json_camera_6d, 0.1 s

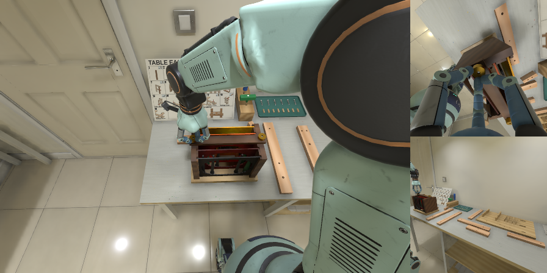R -36 3 603, 1 55 83, 82 -48 31, 13, tips 0 -20 147, 0 13 141, -10 5 142. Base. Camera 742, 0 -55 -84
{"arm": {"position": [-0.036, 0.003, 0.603], "rotation": [-0.565, -0.685, 0.459, 0.825, -0.476, 0.305], "gripper": 0.013, "thumb": [0.000, -0.020, 0.147], "index": [0.000, 0.013, 0.141], "middle": [-0.010, 0.005, 0.142]}, "base": [0.000, 0.000, 0.000]}

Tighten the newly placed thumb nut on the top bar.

{"arm": {"position": [-0.037, 0.003, 0.603], "rotation": [-0.566, -0.685, 0.460, 0.824, -0.477, 0.305], "gripper": 0.000, "thumb": [0.000, -0.001, 0.137], "index": [-0.005, -0.003, 0.134], "middle": [0.004, -0.002, 0.134]}, "base": [0.000, 0.000, 0.000]}
